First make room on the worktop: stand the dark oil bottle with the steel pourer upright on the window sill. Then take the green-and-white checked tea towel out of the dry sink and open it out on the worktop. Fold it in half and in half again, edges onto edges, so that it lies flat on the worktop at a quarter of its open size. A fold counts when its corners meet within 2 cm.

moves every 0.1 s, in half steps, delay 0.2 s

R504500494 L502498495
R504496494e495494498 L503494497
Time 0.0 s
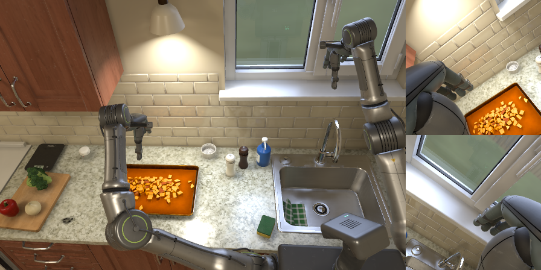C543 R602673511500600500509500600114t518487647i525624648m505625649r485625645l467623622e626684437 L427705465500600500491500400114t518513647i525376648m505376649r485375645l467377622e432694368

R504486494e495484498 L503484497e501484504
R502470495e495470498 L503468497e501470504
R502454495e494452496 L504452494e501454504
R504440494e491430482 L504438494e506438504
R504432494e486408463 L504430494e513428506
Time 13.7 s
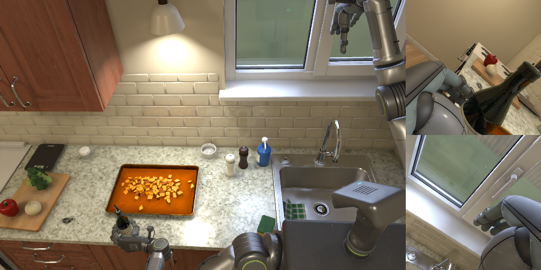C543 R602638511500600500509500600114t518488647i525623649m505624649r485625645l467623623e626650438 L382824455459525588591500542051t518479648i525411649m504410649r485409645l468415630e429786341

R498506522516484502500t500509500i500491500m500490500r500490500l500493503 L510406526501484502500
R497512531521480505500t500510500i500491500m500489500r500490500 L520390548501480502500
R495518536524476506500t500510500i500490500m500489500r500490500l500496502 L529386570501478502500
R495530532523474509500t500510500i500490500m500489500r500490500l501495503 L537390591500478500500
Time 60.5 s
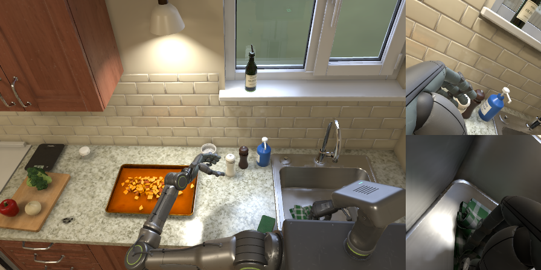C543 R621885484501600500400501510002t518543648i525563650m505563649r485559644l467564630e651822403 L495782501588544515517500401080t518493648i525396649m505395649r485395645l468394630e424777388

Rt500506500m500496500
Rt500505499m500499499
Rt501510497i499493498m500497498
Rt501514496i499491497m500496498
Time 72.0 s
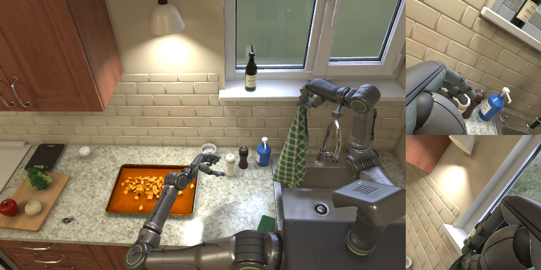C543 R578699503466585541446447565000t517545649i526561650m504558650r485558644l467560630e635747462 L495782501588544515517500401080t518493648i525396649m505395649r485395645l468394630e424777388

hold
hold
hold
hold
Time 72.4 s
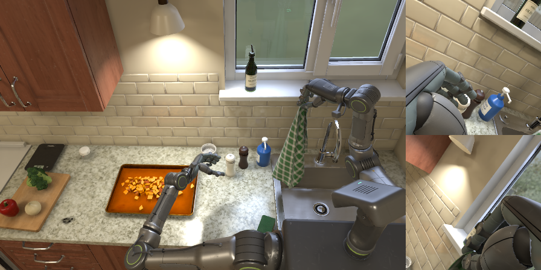C543 R578699503466585541446447565000t517545649i526561650m504558650r485558644l467560630e635747462 L495782501588544515517500401080t518493648i525396649m505395649r485395645l468394630e424777388

hold
hold
hold
hold
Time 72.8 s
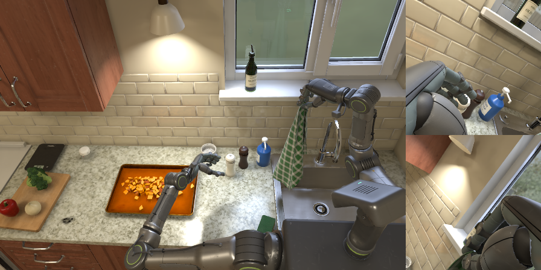C543 R578699503466585541446447565000t517545649i526561650m504558650r485558644l467560630e635747462 L495782501588544515517500401080t518493648i525396649m505395649r485395645l468394630e424777388

hold
hold
hold
hold
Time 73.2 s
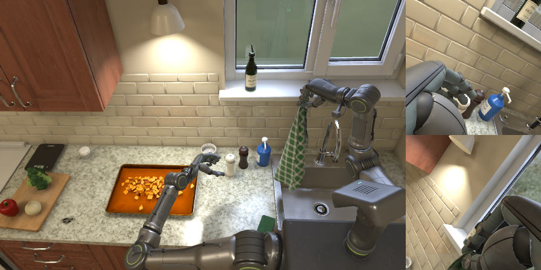C543 R578699503466585541446447565000t517545649i526561650m504558650r485558644l467560630e635747462 L495782501588544515517500401080t518493648i525396649m505395649r485395645l468394630e424777388

hold
hold
hold
hold
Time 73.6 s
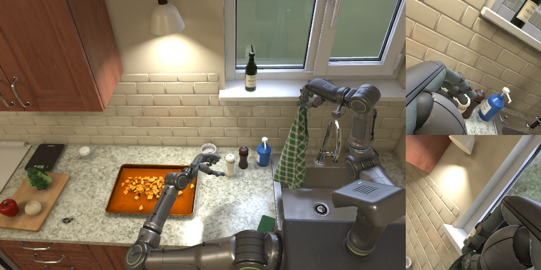C543 R578699503466585541446447565000t517545649i526561650m504558650r485558644l467560630e635747462 L495782501588544515517500401080t518493648i525396649m505395649r485395645l468394630e424777388

hold
hold
hold
hold
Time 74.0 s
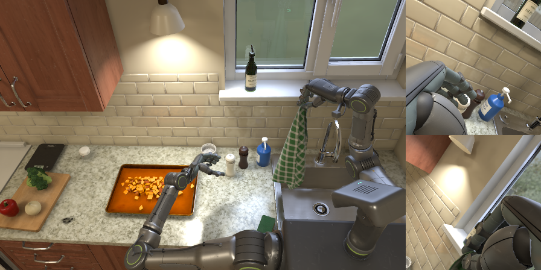C543 R578699503466585541446447565000t517545649i526561650m504558650r485558644l467560630e635747462 L495782501588544515517500401080t518493648i525396649m505395649r485395645l468394630e424777388

hold
hold
hold
hold
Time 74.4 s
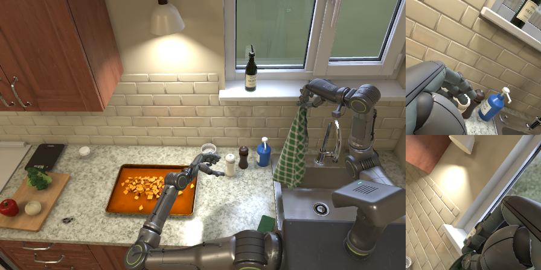C543 R578699503466585541446447565000t517545649i526561650m504558650r485558644l467560630e635747462 L495782501588544515517500401080t518493648i525396649m505395649r485395645l468394630e424777388

hold
hold
hold
hold
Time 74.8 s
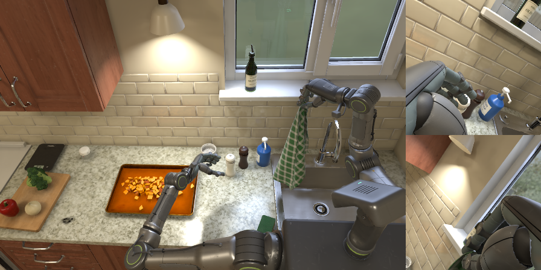C543 R578699503466585541446447565000t517545649i526561650m504558650r485558644l467560630e635747462 L495782501588544515517500401080t518493648i525396649m505395649r485395645l468394630e424777388

hold
hold
hold
hold
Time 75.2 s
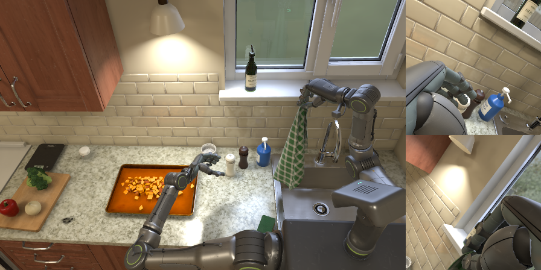C543 R578699503466585541446447565000t517545649i526561650m504558650r485558644l467560630e635747462 L495782501588544515517500401080t518493648i525396649m505395649r485395645l468394630e424777388

hold
hold
hold
hold
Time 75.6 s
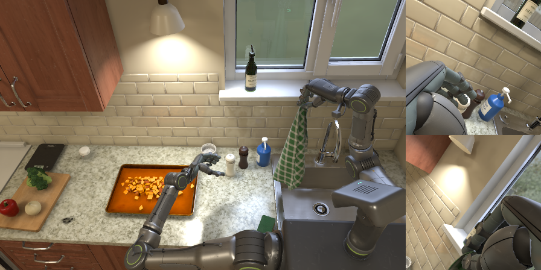C543 R578699503466585541446447565000t517545649i526561650m504558650r485558644l467560630e635747462 L495782501588544515517500401080t518493648i525396649m505395649r485395645l468394630e424777388

hold
hold
hold
hold
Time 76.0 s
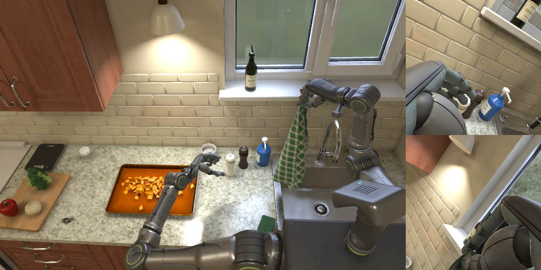C543 R578699503466585541446447565000t517545649i526561650m504558650r485558644l467560630e635747462 L495782501588544515517500401080t518493648i525396649m505395649r485395645l468394630e424777388

hold
hold
hold
hold
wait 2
